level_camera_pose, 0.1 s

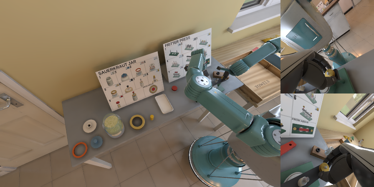R 561 729 591, 0 100 1, 58 -1 81, 24, tips 15 26 124, 20 66 126, 4 64 126. L 376 729 510, 0 100 -1, -63 1 77, 23, tips 19 -29 124, 22 -67 125, 4 -66 125. Base. Camera 846, -3 84 54, 100 4 0
R640682398500600501558499581024t500500500i500500500m500500500 L594682378500600499437501577023t500500500i500500500m500500500 B500500500

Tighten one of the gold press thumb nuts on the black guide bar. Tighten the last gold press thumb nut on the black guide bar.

R640682398500600501550499587026t500499500i500502500m500501500 L594682378500600500429500571025t499502500i499500500m500498500
